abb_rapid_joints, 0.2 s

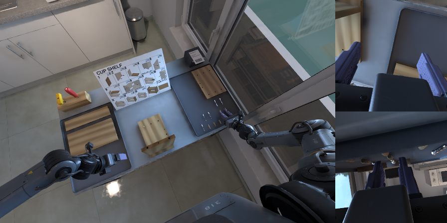R joints 12 54 -98 61 50 -8 -91, 343 -492 30, 82 0 -57, 1 100 1, 26. L joints 73 57 -113 121 -49 -20 -37, 313 214 212, 0 -21 -98, 1 98 -21, 94. Torso joints 653. Base. Camera 209 -21 958, 30 -13 -94, -40 -92 0
T_ROB_R: MoveAbsJ [11.9,54.4,-97.8,61.2,49.9,-7.9,-91.5], vmax, fine, tool0;
T_ROB_R: g_MoveTo 26.0;
T_ROB_L: MoveAbsJ [72.9,57.5,-113.5,120.8,-49.4,-19.9,-36.8], vmax, fine, tool0;
T_ROB_L: g_MoveTo 94.0;
Set_torso [653.2];
Set_base [0.0,0.0,0.0];

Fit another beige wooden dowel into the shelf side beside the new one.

T_ROB_R: MoveAbsJ [11.8,53.9,-97.7,60.5,49.8,-7.9,-91.2], vmax, fine, tool0;
Set_base [0.2,0.1,0.0];
